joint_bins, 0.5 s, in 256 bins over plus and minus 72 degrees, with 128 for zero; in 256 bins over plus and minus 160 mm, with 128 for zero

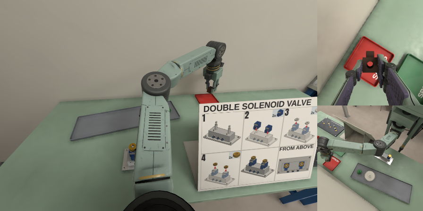R joints -8 109 90 60 74 80 -1, 856 -317 104, 20 -27 -94, -79 -61 1, 29. Torso joints 556. Base. Camera 242 0 475, 77 1 -64, 1 -100 0

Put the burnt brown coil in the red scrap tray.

128 127 129 130 130 126 125 51 128 128 128 128
